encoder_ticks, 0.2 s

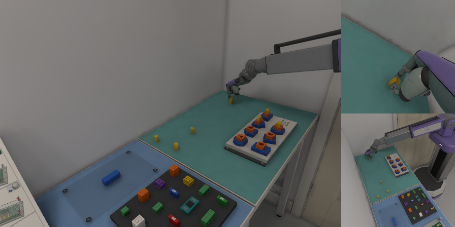R joints 22 71 241 6 -34 -9, 796 -268 770, 0 0 -100, 96 -29 0, 0, tips 15 38 121, 16 61 122, 7 33 78, -8 29 70, -16 30 60. Torso joints 706. Base. Camera 280 704 1272, 63 -62 -47, -72 -69 -6
2294,2855,241,2114,1662,1950,0,15,38,121,16,61,122,7,33,78,-8,29,70,-16,30,60,706,0,0,2048

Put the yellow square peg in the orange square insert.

2294,2863,239,2112,1654,1952,0,16,51,116,18,49,118,7,32,74,-8,28,66,-16,30,59,706,0,0,2048
